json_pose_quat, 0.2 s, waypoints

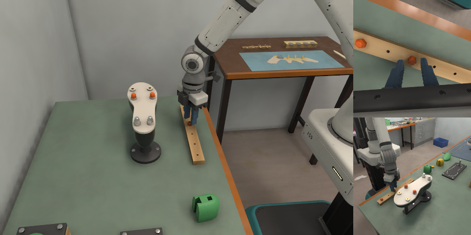R 536 -177 828, 0 -1 -100, -45 89 -1, 30. Camera 666 557 1404, -9 -79 -61, -100 9 2
{"arm": {"position": [0.536, -0.177, 0.828], "rotation": [0.001, 0.234, -0.972, 0.006], "gripper": 0.030}}

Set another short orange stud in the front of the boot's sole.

{"arm": {"position": [0.537, -0.177, 0.818], "rotation": [0.000, 0.232, -0.973, 0.006]}}
